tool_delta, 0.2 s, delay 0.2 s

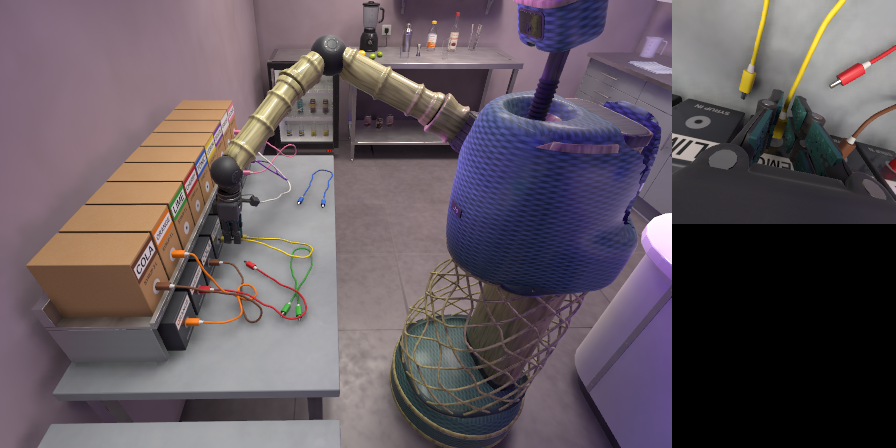R -319 724 874, -9 100 0, 2 0 -100, 15. Base. Camera 1637, 0 61 79, 100 -1 0

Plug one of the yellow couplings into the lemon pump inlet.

R492500500500499500485 B500500500
